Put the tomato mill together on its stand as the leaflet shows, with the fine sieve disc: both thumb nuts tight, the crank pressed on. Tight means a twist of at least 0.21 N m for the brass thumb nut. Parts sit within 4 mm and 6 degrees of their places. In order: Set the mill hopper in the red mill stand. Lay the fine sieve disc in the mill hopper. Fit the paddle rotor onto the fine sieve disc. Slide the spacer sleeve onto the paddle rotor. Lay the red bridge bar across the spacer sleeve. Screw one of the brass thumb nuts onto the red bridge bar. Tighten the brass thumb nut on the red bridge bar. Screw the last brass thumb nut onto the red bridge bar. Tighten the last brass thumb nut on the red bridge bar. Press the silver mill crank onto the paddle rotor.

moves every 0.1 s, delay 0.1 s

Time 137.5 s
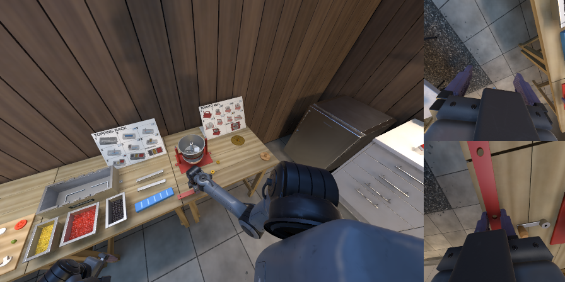C548 R476725345500600500460500592028e542657284 L399686244500600500528500596094e472641191 E426548

R498474508
R499470510
R499467513
R499466516
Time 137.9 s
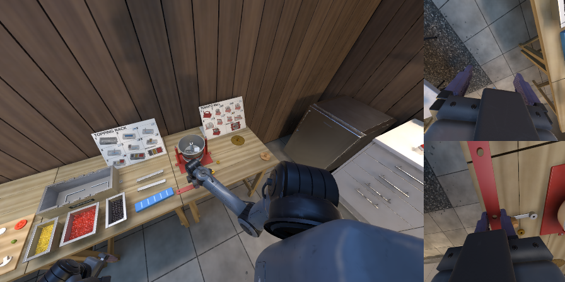C548 R476713349500600500460500592028e541657286 L399686244500600500528500596094e472641191 E426548

R499467518
R499468520
R500469522500499500500
R500470523
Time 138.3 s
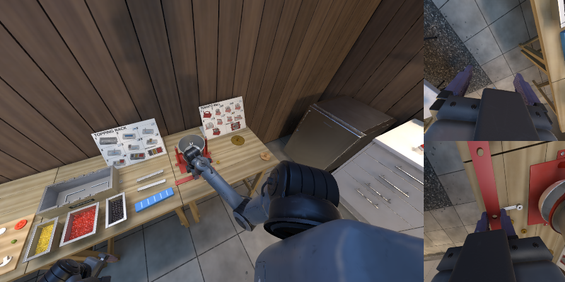C548 R475697358500600500460500592028e536656292 L399686244500600500528500596094e472641191 E426548

R500472524
R499474526
R498476529
R496478531
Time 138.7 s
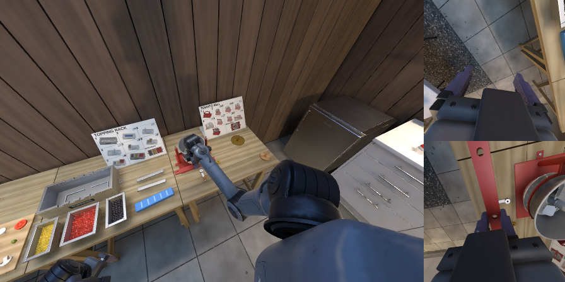C548 R475686368500600500459500591028e531654298 L399686244500600500528500596094e472641191 E426548

R495481531
R495486533
R494490535500499500500
R492494537
